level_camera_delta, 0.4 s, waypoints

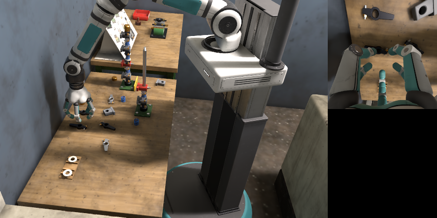R -326 855 1083, 1 100 0, 60 0 -80, 56, tips 0 -36 146, 35 -11 146, 21 29 146, -22 29 147, -34 -11 146. Base. Camera 937, 3 60 80, 100 -6 0

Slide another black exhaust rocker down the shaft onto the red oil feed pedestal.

R498566499500499501501i500499500m500500500r500500499l500500500 B500500500
